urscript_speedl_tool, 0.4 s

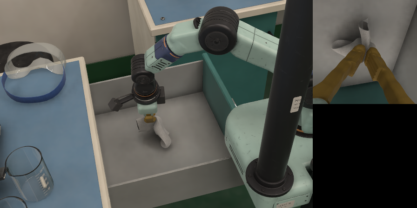R -77 785 739, -2 96 27, -6 -27 96, 2. Camera 889, -5 71 70, 100 7 0

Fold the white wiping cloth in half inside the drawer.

speedl(in_tool([0.005, -0.015, 0.002, -0.29, -0.03, 0.06]), a=5)
rq_move(241)
